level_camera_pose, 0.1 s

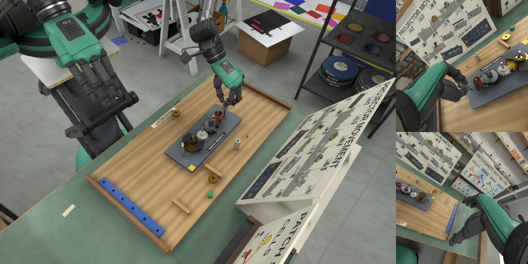R -203 399 446, 0 100 0, 71 0 -70, 96, tips 15 -12 123, 21 106 124, 4 106 125, -13 107 122, -28 104 102. L 92 631 613, 0 100 -3, -77 2 63, 6, tips 14 -35 124, 23 -55 125, 6 -59 125, -10 -43 56, -22 -42 51. Base. Camera 724, 1 79 61, 100 -1 0
R449600362500600500571500430096t500500500i500500500m500500500r500500500l500500500 L523658403500600497423502563006t500500500i500500500m500500500r500500500l500500500 B500500500

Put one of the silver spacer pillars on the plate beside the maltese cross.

L523663403500600497423502563000t500490497i499504498m500507497
